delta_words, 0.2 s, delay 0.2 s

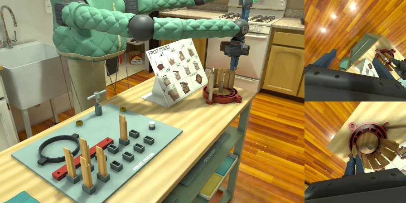R 434 457 1305, 0 100 0, -94 0 -35, 5. L 554 252 1601, 0 100 0, -16 0 -99, 110. Base. Camera 615, 0 45 89, 100 0 0

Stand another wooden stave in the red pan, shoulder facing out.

R down 11 tipaway 0 close 5 L right 0 tipaway 0
